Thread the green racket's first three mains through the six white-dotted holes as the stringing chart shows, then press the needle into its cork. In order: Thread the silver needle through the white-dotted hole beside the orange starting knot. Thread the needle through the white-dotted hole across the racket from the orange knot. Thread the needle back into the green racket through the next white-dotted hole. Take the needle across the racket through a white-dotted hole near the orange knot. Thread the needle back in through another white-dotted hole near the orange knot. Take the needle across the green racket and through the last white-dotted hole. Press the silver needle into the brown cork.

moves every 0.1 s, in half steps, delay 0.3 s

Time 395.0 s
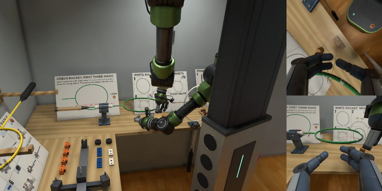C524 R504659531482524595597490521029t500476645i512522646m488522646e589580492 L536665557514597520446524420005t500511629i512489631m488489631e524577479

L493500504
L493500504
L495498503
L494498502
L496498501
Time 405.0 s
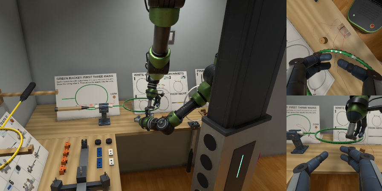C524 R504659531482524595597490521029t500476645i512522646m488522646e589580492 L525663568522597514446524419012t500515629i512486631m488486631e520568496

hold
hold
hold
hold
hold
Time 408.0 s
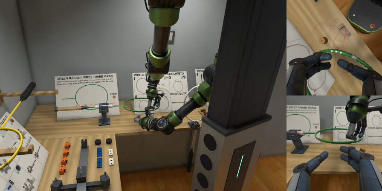C524 R504659531482524595597490521029t500476645i512522646m488522646e589580492 L525663568522597514446524419012t500515629i512486631m488486631e520567496

Lt500495500i500505500m500505500
L501498498t500499500i500505500m500505500
Lt500501500i500506500m500500499
Lt500497498i500502498m500502498
Lt500494497i500503497m500504497
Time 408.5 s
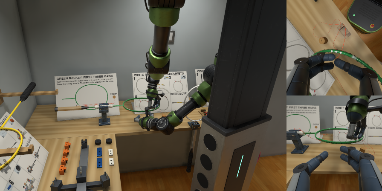C524 R504659531482524595597490521029t500476645i512522646m488522646e589580492 L525663568522597514446524419000t500508630i512494631m488493631e520567496

hold
Li500502498m500503499
hold
hold
hold
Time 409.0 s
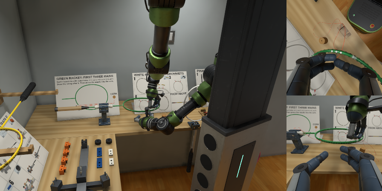C524 R504659531482524595597490521029t500476645i512522646m488522646e589580492 L525663568522597514446524419000t500507629i512496630m488494630e520567496

L501500498501500502500
L499498498
L499496498503500503500
L500496500503500503500
L500498500503500503500
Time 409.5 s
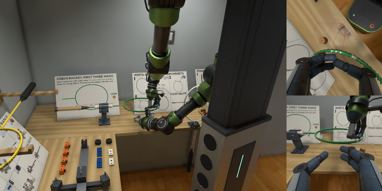C524 R504659531482524595597490521029t500476645i512522646m488522646e589580492 L525663568522597514446524419000t500506628i512496630m488494631e520568496

L500498500
hold
hold
hold
hold
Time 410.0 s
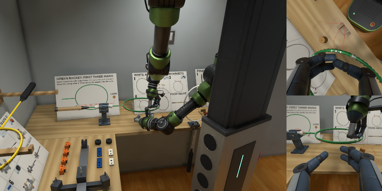C524 R504659531482524595597490521029t500476645i512522646m488522646e589580492 L525663568520597516445524420000t500505628i512496630m488495630e520568495

hold
hold
hold
hold
hold
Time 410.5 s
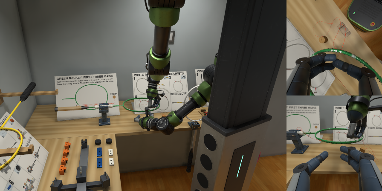C524 R504659531482524595597490521029t500476645i512522646m488522646e589580492 L525663568520597516445524420000t500505628i512496630m488495630e520568495

hold
hold
hold
hold
hold
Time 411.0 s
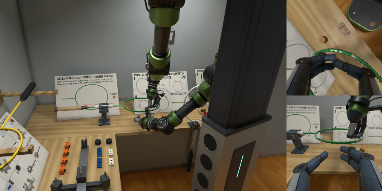C524 R504659531482524595597490521029t500476645i512522646m488522646e589580492 L525663568520597516445524420000t500505628i512496630m488495630e520568495

hold
hold
hold
hold
hold
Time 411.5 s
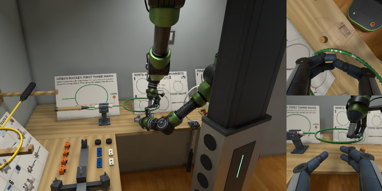C524 R504659531482524595597490521029t500476645i512522646m488522646e589580492 L525663568520597516445524420000t500505628i512496630m488495630e520568495

hold
hold
hold
hold
hold
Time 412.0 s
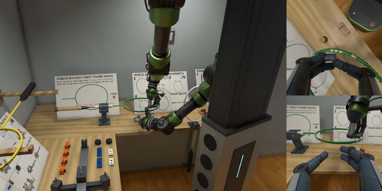C524 R504659531482524595597490521029t500476645i512522646m488522646e589580492 L525663568520597516445524420000t500505628i512496630m488495630e520568495

L498498501
hold
L496498501
L494500502
L495500503
L493500504
L493500504501500502500
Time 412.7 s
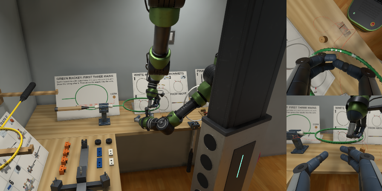C524 R504659531482524595597490521029t500476645i512522646m488522646e589580492 L524663568520597516445524420000t500505628i512496630m488495630e520568495

L493498504503498503500
L495498505508498506500
L497498505508496508500
L499498502508496508500
L499496502
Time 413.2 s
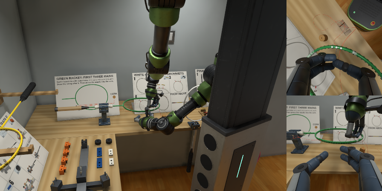C524 R504659531482524595597490521029t500476645i512522646m488522646e589580492 L523663569519597516445524420000t500505628i512496630m488495630e519567496

L500498500505498503500
hold
hold
L499498498
hold
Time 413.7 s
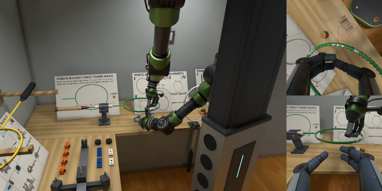C524 R504659531482524595597490521029t500476645i512522646m488522646e589580492 L522663570515597521446526420000t500505628i512496630m488495631e520569494

hold
hold
hold
hold
hold
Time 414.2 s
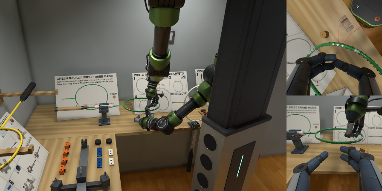C524 R504659531482524595597489521029t500476645i512522646m488522646e589580492 L522663570514597522446526420000t500505628i512496630m488495631e520570493

hold
hold
hold
hold
hold
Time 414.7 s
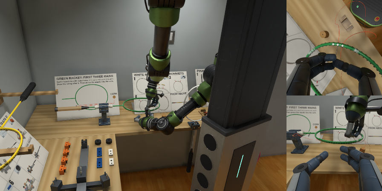C524 R504659531482524595597490521029t500476645i512522646m488522646e589580492 L522663570514597522446526420000t500505628i512496630m488495631e520570493

hold
hold
hold
hold
hold
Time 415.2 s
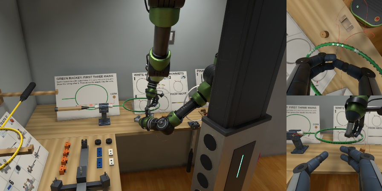C524 R504659531482524595597490521029t500476645i512522646m488522646e589580492 L522663570514597522446526420000t500505628i512496630m488495631e520570493

L501498496
L500498494
hold
L500498494
L500498494
hold
L502498493
hold
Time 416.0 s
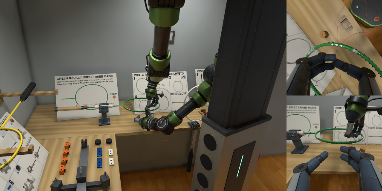C524 R504659531482524595597490521029t500476645i512522646m488522646e589580492 L522662570514597522446526420000t500505628i512496630m488495631e520570492

L505498495
L505498495
L505498497
L505498497
hold
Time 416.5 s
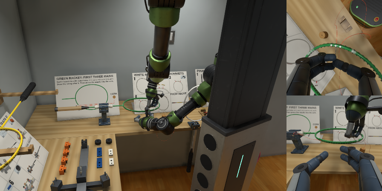C524 R504659531482524595597490521029t500476645i512522646m488522646e589580492 L522662569514597522446526420000t500505628i512495630m488496630e520571491

hold
hold
hold
hold
hold
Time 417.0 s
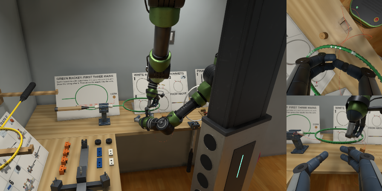C524 R504659531482524595597490521029t500476645i512522646m488522646e589580492 L523662569514597522446526420000t500505628i512496630m488496630e520571491

hold
hold
hold
hold
hold
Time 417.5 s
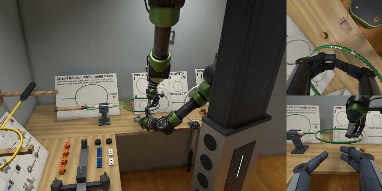C524 R504659531482524595597490521029t500476645i512522646m488522646e589580492 L523662569514597522446526420000t500505628i512496630m488496630e520571491

hold
hold
hold
hold
Lt500501500i500500499m500500499
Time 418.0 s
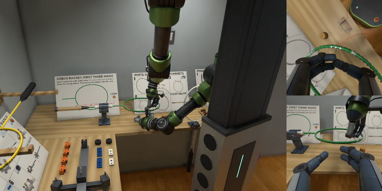C524 R504659531482524595597490521029t500476645i512522646m488522646e589580492 L523662569514597522446526420000t500505628i512496630m488496630e520571491

Lt500505501i500495500m500495500
Lt500509501i500491500m500491500
Lt500509501i500491501m500491501
hold
hold
Li500499500m500499500
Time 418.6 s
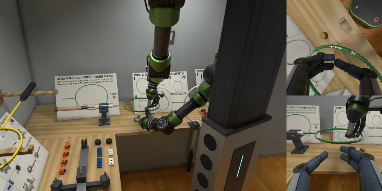C524 R504659531482524595597490521029t500476645i512522646m488522646e589580492 L523662569514597522446526420001t500509629i512492630m488492630e520571491

hold
hold
hold
L503500497498502499500
L505500497495502497500
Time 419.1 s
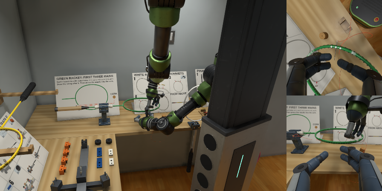C524 R504659531482524595597490521029t500476645i512522646m488522646e589580492 L523662569514597522446526420012t500515629i512486630m488486631e520571491

L507502496494502493500
L509502494492502494500
L509502494492502494500
L509500494492502494500
L505500495495502495500
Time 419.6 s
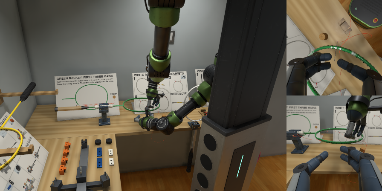C524 R504659531482524595597490521029t500476645i512522646m488522646e589580492 L523662569516597520446525420012t500515629i512486630m488486631e520570492

hold
L501500498
hold
hold
hold
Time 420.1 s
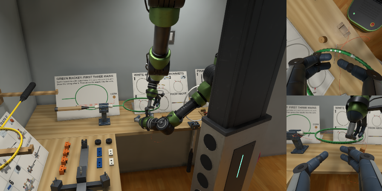C524 R504659531482524595597490521029t500476645i512522646m488522646e589580492 L524663568520597515446524420012t500515629i512486630m488486631e520569495

L504498499
L506496498
L506498498
L506500498
hold
hold
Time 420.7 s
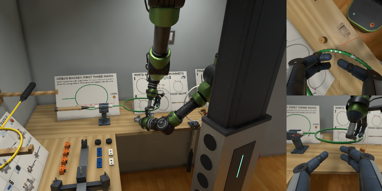C524 R504659531482524595597490521029t500476645i512522646m488522646e589580492 L525663568520597515446524420012t500515629i512486630m488486631e520568495

hold
Li500500501
L501500496
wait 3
Lt500496501i500504501m500504500
Lt500495500i500505500m500505500
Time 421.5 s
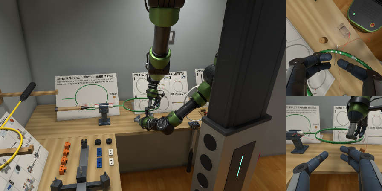C524 R504659531482524595597490521029t500476645i512522646m488522646e589580492 L525663568520597515446524420012t500515629i512486630m488486631e520568495

Lt500495500i500505500m500505500
Lt500495500i500505500m500505500
Lt500495500i500505500m500505500
Lt500495500i500505500m500505500
Lt500500499i500505500m500501500
Lt500498498i500501499m500502498
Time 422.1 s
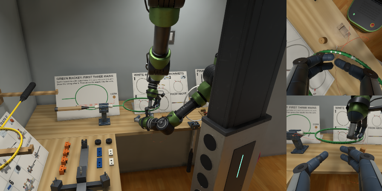C524 R504659531482524595597490521029t500476645i512522646m488522646e589580492 L525663568520597515446524419000t500509630i512492631m488492631e520568495

Lt500495497i500503498m500504497
hold
hold
hold
hold
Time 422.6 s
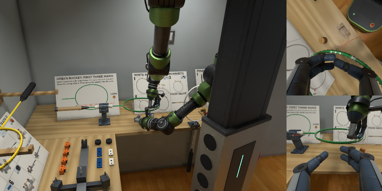C524 R504659531482524595597490521029t500476645i512522646m488522646e589580492 L525663568520597515446524420000t500506629i512495631m488494630e520568495

L502498499
hold
L500498500
L498498501
L497498503
L495498503i500502499
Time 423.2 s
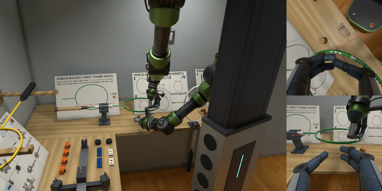C524 R504659531482524595597489521029t500476645i512522646m488522646e589580492 L525663568520597515446524420000t500505628i512495631m488494630e520568495

L495498503
L493498504
hold
Lt500499500
hold
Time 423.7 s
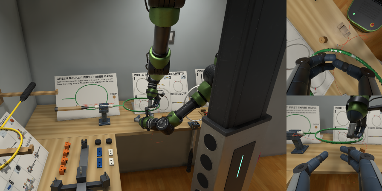C524 R504659531482524595597490521029t500476645i512522646m488522646e589580492 L525663568520597515446524420000t500504628i512495630m488495630e520568495

L499500498i500501499m500501500
Lt500499500
hold
hold
Lt500500499
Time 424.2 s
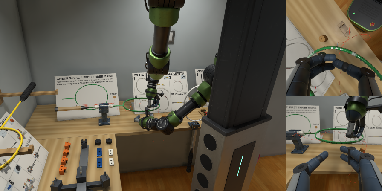C524 R504659531482524595597490521029t500476645i512522646m488522646e589580492 L524663569520597515446524420000t500505629i512496630m488495630e519568496

Lt500503500i500498500m500498500
Lt500506501i500495500m500495500
L501498498t500506501i500494500m500494500
hold
hold
hold
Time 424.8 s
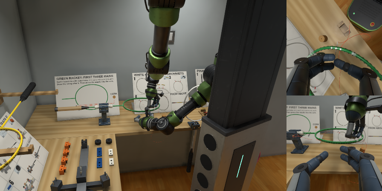C524 R504659531482524595597489521029t500476645i512522646m488522646e589580492 L523663569520597515446524420000t500507629i512494630m488494630e519568496

hold
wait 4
L502492499
L500486500
L500478500
L499474498
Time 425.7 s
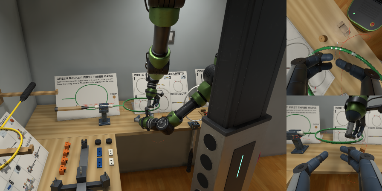C524 R504659531482524595597490521029t500476645i512522646m488522646e589580492 L524663569520597515446524420005t500512629i512489630m488489630e519568496

L506470492
L512470484
L523478476502500501500
L531488467503498503500
L535496460503498505500
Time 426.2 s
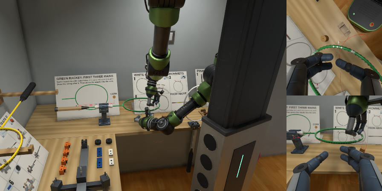C524 R504659531482524595597490521029t500476645i512522646m488522646e589580492 L524659569520597515446524420005t500512629i512489630m488489630e519569494

L538500457503498505500
L539500459503498505500
L539502461505498505500
L537506461505498505500
L534512464
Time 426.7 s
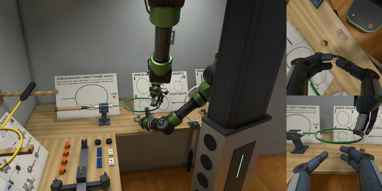C524 R504659531482524595597490521029t500476645i512522646m488522646e589580492 L530657562517597517446524419005t500512629i512489630m488489630e521574485

L524522473503500503500
L514530484
L506534492
L501530498
L502524499
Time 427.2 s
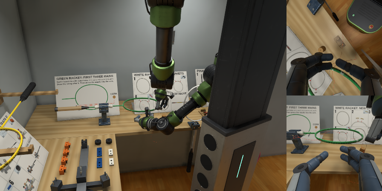C524 R504659531482524595597490521029t500476645i512522646m488522646e589580492 L536659556514597520446525420005t500512629i512489630m488489630e523578477

L502518499
hold
hold
hold
hold
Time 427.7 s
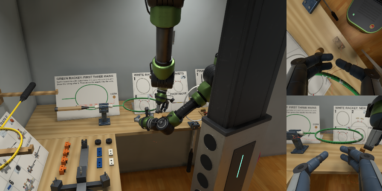C524 R504659531482524595597490521029t500476645i512522646m488522646e589580492 L536664556514597520446525420005t500512629i512489630m488489630e524577478

hold
L496496501
L493494504500498500500
L491494504
L493496504
L495498503
L495498503
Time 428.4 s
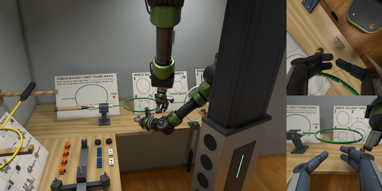C524 R504659531482524595597490521029t500476645i512522646m488522646e589580492 L536665556514597520446525420005t500512629i512489630m488489630e524577478

L495500503
L495500503
L497500503
L497500503
L497500503
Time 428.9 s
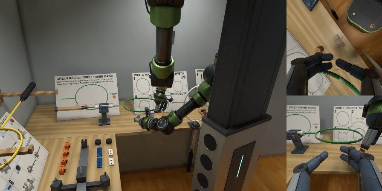C524 R504659531482524595597490521029t500476645i512522646m488522646e589580492 L534664557514597520446525419005t500512629i512489630m488489630e523577479

L494500502
L494500502
L494500502
L496500501
L496500501
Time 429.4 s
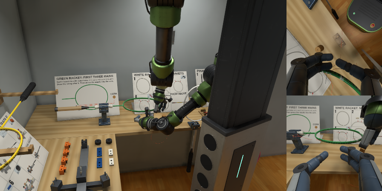C524 R504659531482524595597490521029t500476645i512522646m488522646e589580492 L533665558514597520446525419005t500512629i512489630m488489630e523576480

L498500501
hold
hold
hold
hold
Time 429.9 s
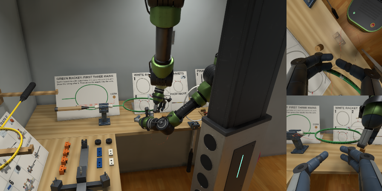C524 R504659531482524595597490521029t500476645i512522646m488522646e589580492 L532665558514597520446525419005t500512629i512489630m488489630e523576481

Lm500500501
hold
Lm500501501
hold
hold
